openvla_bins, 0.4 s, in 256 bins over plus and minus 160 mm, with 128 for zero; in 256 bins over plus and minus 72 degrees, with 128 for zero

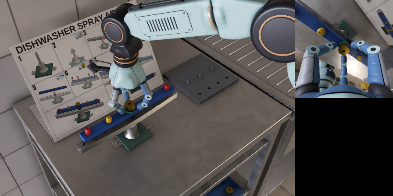R -49 15 906, 2 72 70, 66 -53 53, 41, tips 0 -28 146, 25 14 146, -24 14 146. Camera 775, -2 -72 -70

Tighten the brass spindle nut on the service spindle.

128 128 127 127 68 70 74 128 128 128 128 128 128 128 128 128
